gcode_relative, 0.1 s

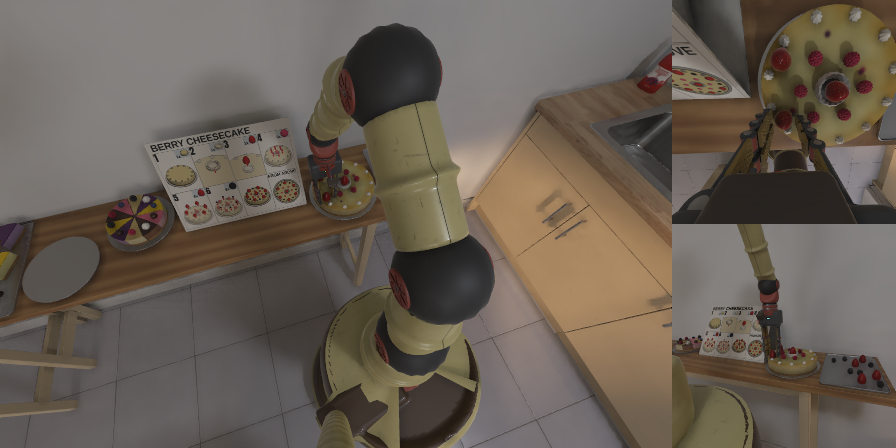R 538 -94 78, 0 -1 -100, -22 -98 0, 37. Base. Camera 35 158 865, 43 -24 -87, -49 -87 0

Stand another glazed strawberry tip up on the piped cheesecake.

G91 G1 X0.1 Y-0.5 Z14.9
